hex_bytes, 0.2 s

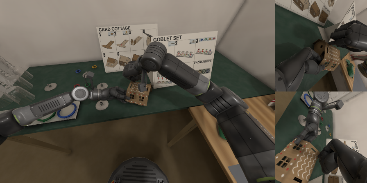R -23 353 377, 15 91 39, -96 4 28, 0, tips 21 44 80, 17 48 124, 6 43 74, -10 40 66, -22 39 59. L -52 405 301, 92 19 -35, -25 -40 -88, 0, tips 15 -41 125, 20 -54 125, 3 -52 126, -13 -48 122, -28 -50 109. Base. Head 3 40. Camera 473, -1 77 64, 100 1 0

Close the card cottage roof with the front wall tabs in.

800800800800800800FFF8008008008008008008008008008008008008008008008007DE80483A7E08F8FFF800800800800800800800800800800800800800800800800800800800800
